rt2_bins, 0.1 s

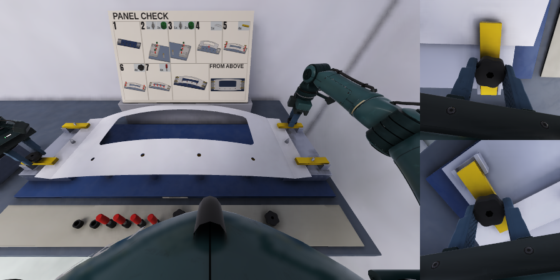R 615 -368 97, 0 -1 -100, -95 31 0, 35. L 413 619 98, -1 -1 -100, -98 20 0, 35. Base. Head 0 46. Camera 111 0 493, 70 0 -72, 0 -100 0

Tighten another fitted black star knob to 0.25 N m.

0 128 128 128 128 129 83 255 128 128 128 129 128 84 254 128 128 128 128 128
